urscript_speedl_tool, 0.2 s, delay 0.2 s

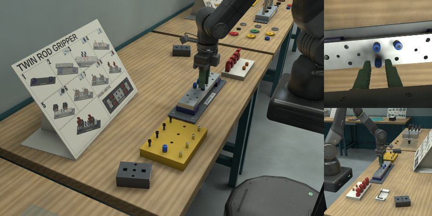R 155 540 1026, 0 100 0, 46 0 89, 26. Base. Camera 616, 1 53 85, 100 -1 0

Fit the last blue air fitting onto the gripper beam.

speedl(in_tool([-0.018, -0.228, -0.059, 0.00, 0.00, 0.00]), a=5)
rq_move(196)
set_base([0.000, 0.000, 0.00])
